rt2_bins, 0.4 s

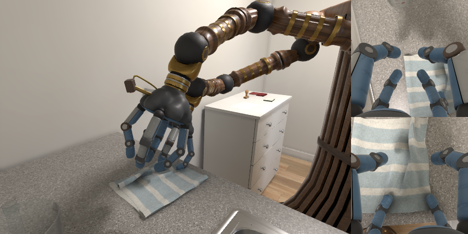R 841 210 958, 47 40 -79, 4 -90 -43, 116, tips 0 -66 179, 66 0 179, 0 69 178, -69 0 179. L 873 407 1071, 42 26 -87, 90 -27 36, 52, tips 0 36 179, 36 0 179, 0 -36 179, -36 0 179. Camera 816 843 1318, -4 -95 -32, -100 5 -2

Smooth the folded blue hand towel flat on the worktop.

0 128 128 128 128 128 128 101 128 128 128 128 128 128 128 126 129 130 128 128 128 128 128 128 128 128 186 128 128 128 128 128 128 128 128 128 128 128 128
